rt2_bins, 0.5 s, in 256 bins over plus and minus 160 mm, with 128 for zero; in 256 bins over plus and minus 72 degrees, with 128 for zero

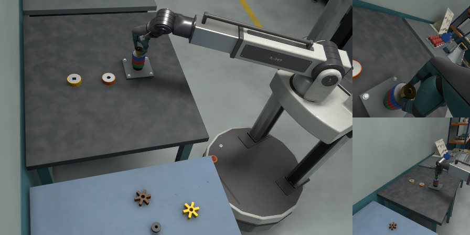R 562 -490 111, 1 2 -100, 12 -99 -2, 10, tips 14 24 122, 16 65 123, 6 32 75, -8 29 69, -16 30 59. Base. Camera 1112 387 1015, -43 -44 -78, -83 54 15

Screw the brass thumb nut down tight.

0 127 128 128 128 129 63 226 126 116 131 127 138 130 128 128 129 128 129 130 128 128 128 128 128 128
